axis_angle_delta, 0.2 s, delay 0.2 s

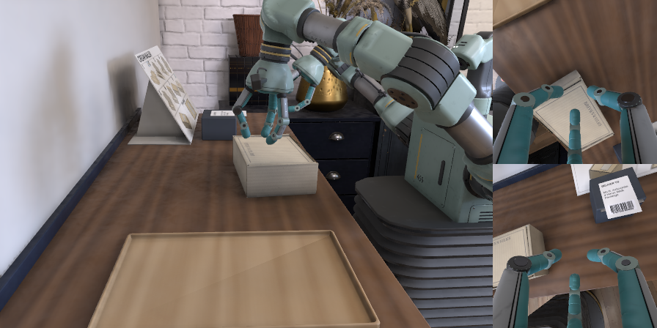R 444 -253 140, 63 5 -77, -53 -70 -48, 45, tips 0 -32 146, 26 15 146, -26 15 146. L 547 107 142, 14 -1 -99, 99 8 14, 42, tips 0 30 146, 25 -14 146, -24 -14 146. Base. Camera 641 926 370, -7 -94 -34, -100 7 1

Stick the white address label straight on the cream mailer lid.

right position: 4.5 -9.0 -3.3; rotation: -0.47 -0.85 0.21 22.1; gripper: 4.2; thumb: 0.0 0.1 0.0; index: 0.0 0.0 0.1; middle: 0.0 0.0 0.0
left position: 0.8 -1.3 0.0; rotation: 0.73 -0.68 -0.01 1.9; gripper: 4.0; thumb: 0.0 -0.1 0.1; index: 0.0 0.0 0.1; middle: 0.0 0.0 0.0
base: 0.0 0.0 0.0
